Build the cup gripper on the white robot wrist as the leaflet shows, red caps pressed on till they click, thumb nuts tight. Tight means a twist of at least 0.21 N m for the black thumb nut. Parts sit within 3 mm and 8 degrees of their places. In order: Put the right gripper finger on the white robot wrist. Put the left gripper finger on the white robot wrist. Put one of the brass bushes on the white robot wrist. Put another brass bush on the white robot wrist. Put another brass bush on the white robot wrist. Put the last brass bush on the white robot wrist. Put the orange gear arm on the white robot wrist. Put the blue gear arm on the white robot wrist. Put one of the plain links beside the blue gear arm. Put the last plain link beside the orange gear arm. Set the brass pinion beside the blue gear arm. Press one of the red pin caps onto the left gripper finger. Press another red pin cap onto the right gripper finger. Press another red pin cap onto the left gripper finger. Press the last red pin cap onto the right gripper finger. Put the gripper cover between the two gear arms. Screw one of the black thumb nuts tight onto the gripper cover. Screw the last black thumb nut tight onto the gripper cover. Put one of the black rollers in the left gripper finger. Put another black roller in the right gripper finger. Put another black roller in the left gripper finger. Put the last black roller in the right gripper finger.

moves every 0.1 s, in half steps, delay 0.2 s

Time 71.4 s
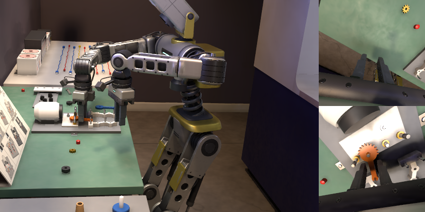C519 R432655640500600500513500599026e439602712 L474632581500600500452500588026e544576562

R500488500
R501476504
R505472517
R510472532500496500500
R516478556500494500500
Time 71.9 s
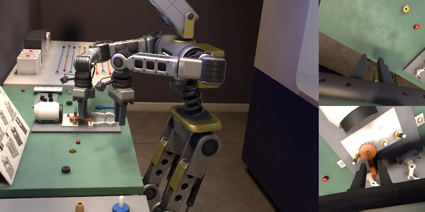C519 R433651641500600500513500599026e439601712 L474632581500600500452500588026e544576562

R525484578500492500500
R530492593500492498500
R532496601502492498500
R534500606502490498500
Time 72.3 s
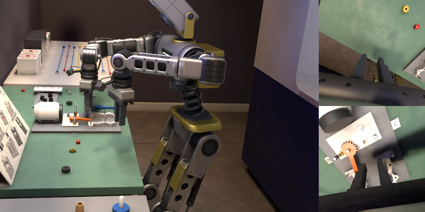C519 R437647655499600499508501600026e435600724 L474632581500600500452500588026e544576562

R534502606500490498500
R534502604500492500500
R532508601502492500500
R528520590502490498500
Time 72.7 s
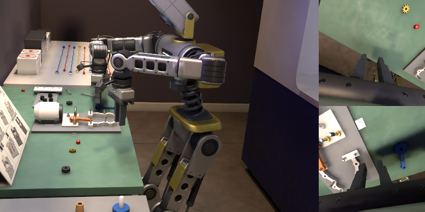C519 R444647678500600499501501600026e434601746 L474632581500600500452500588026e544576562

R525534574502492498500
R516542548502494498500
R508540524
R503524509
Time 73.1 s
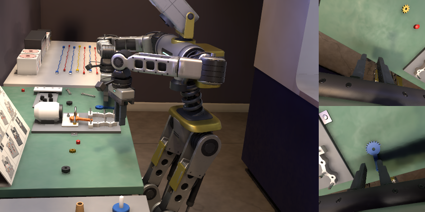C519 R450652696500600500495500600026e439602766 L474632581500600500452500588026e544576562

R500506502500500500500
R500500500
hold
R500502498
R500512498
R498522500
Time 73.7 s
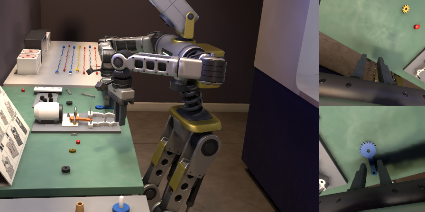C519 R451656698500600500494500600026e441605769 L474632581500600500452500588026e544576562

R498524500
R500522500
R500514500
hold
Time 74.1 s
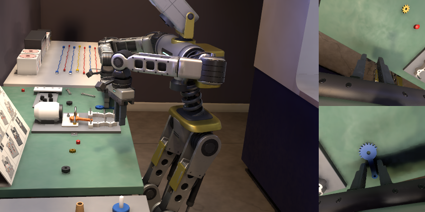C519 R450660698500600500494500600026e442606769 L474632581500600500452500588026e544576562

hold
R500498500500500500474
hold
R500500500
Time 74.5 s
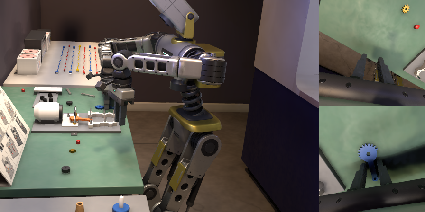C519 R450662698500600500494500600026e442607769 L474632581500600500452500588026e544576562

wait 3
R500498500
R500488500
R500474500
R499460496500496500500
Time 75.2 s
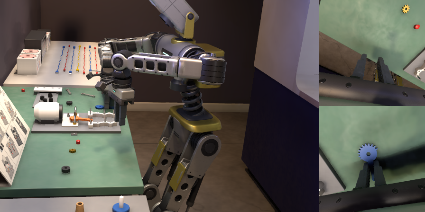C519 R450661698500600500494500600011e442607769 L474632581500600500452500588026e544576562

R494450487500490500500
R484442467500486500500
R472442442500482500500
R462456420500480500500
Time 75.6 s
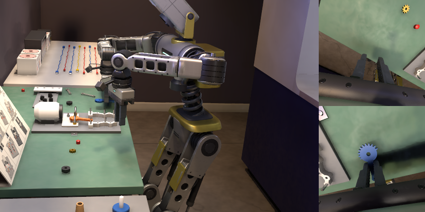C519 R449652696500600500489500599011e440604768 L474632581500600500452500588026e544576562

R456474405500480500500
R453488398500478500500
R451500398500478502500
R454508404498480502500
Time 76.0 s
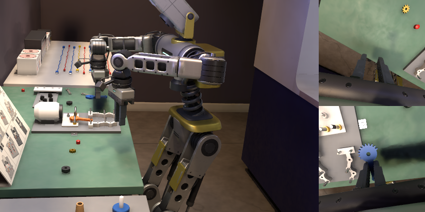C519 R441643677501600501474500597011e435599751 L474632581500600500452500588026e544576562

R460516418498482502500
R472526442500486502500
R482532464500492502500
R491522484
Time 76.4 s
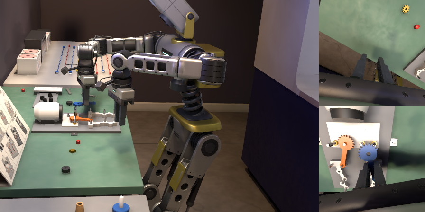C519 R432645657501600501460500592011e434598730 L474632581500600500452500588026e544576562

hold
hold
R500502500
R500504500
R500508500
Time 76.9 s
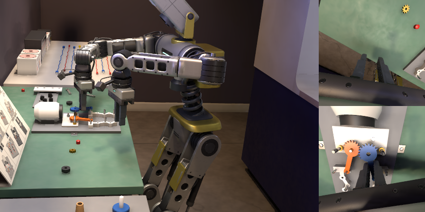C519 R430649654500600500458500591011e435600726 L474632581500600500452500588026e544576562

R500510500
R500512500
R500516500
R500518500
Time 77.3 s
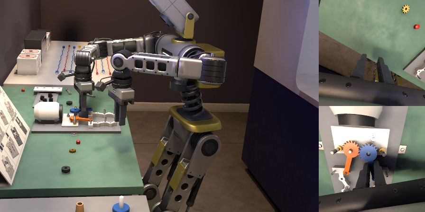C519 R430650654500600500458500591011e435601726 L474632581500600500452500588026e544576562

R500516500
R500512500
R500506500
hold
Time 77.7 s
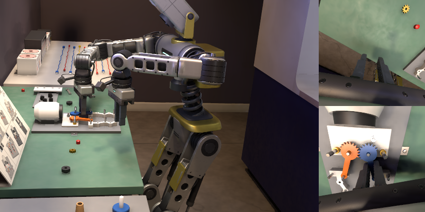C519 R430654654500600500458500591011e435602726 L474632581500600500452500588026e544576562

hold
R500502500500500500515
R500502500500500500512
hold
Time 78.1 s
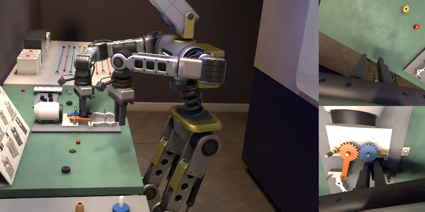C519 R430655654500600500458500591013e435603726 L474632581500600500452500588026e544576562

hold
R500492500
R500482500
R497470506500504500500
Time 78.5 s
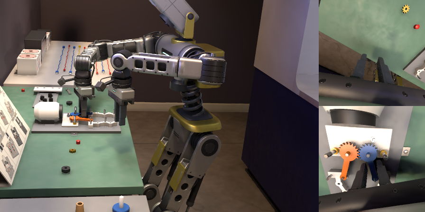C519 R430655654500600500458500591023e435603726 L474632581500600500452500588026e544576562

R493462515500514500500
R487462536500526500500
R478466565500536500500
R470474588500542500500
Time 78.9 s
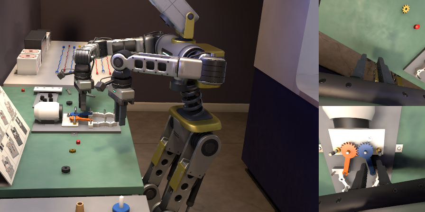C519 R429648657500600500465500594023e435600727 L474632581500600500452500588026e544576562

R465484601500546500500
R463494605500548500500
R462500607500550498500
R462500607500550498500
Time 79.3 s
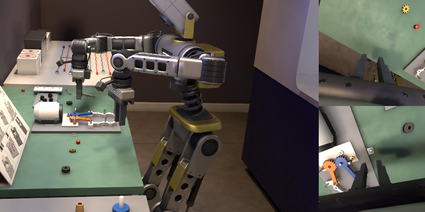C519 R422643677499600500498500600023e434598744 L474632581500600500452500588026e544576562

R464500607500548500500
R462500607500548500500
R462500607502550500500
R462500609502550500500
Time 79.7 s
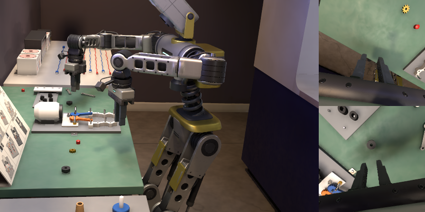C519 R414643701500600499535501594023e439598765 L474632581500600500452500588026e544576562

R462500609500548500500
R462500607500548500500
R462502607500550500500
R465512601500548500500
